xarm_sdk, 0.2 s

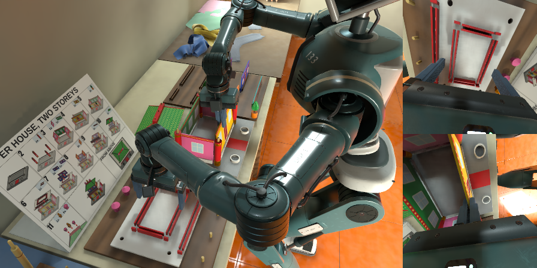R 344 58 109, -13 0 -99, -99 1 13, 3. L 429 371 72, 0 0 -100, 100 -1 0, 110. Base. Camera 170 835 749, 23 -72 -65, -95 -30 0
right.set_servo_cartesian([344.1, 57.8, 109.0, 172.5, -0.1, -90.4])
right.set_gripper_position(21)
left.set_servo_cartesian([429.4, 370.8, 72.1, 179.8, 0.1, 89.5])
left.set_gripper_position(846)
base.move(0.0, 0.0, 0.0)

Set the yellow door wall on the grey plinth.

right.set_servo_cartesian([348.4, 57.0, 107.1, 173.2, 0.0, -90.4])
right.set_gripper_position(0)
left.set_servo_cartesian([429.6, 370.8, 72.0, 179.9, 0.1, 89.5])
